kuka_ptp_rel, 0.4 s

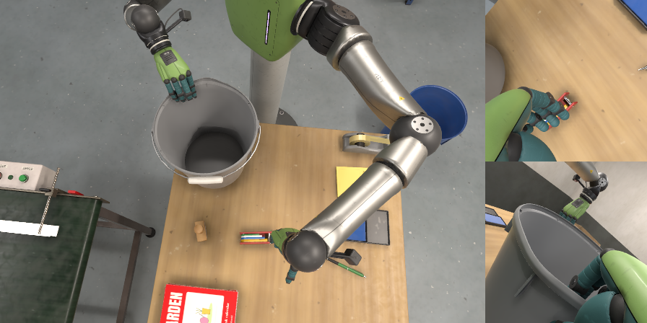R joints 43 30 -37 131 71 -68 -1, 390 24 231, 11 44 -89, 23 86 45, 10, tips 14 26 126, 21 51 126, 4 51 124, -13 48 122, -28 53 110. L joints 116 66 -118 74 -72 90 43, 541 528 200, 46 27 -85, 65 55 53, 76, tips 15 -1 124, 21 -92 125, 4 -92 125, -12 -93 121, -28 -94 107. Camera 631 460 1027, -23 -22 -95, -69 72 0

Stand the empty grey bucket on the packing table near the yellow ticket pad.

R: PTP_REL {A1 1.00, A2 -0.43, A3 0.00, A4 0.27, A5 0.00, A6 -0.64, A7 1.13}
R: GRIP(0.0)
R: SET_thumb({thumb_x 0.9, thumb_y 0.3, thumb_z -0.8})
R: SET_index({index_x -0.1, index_y 2.5, index_z 1.4})
R: SET_ring({ring_x 0.8, ring_y -2.8, ring_z -1.5})
R: SET_little({little_x 0.4, little_y -1.7, little_z -0.5})
L: PTP_REL {A1 0.08, A2 0.10, A3 0.00, A4 0.15, A5 -0.05, A6 0.02, A7 0.07}
L: GRIP(75.8)
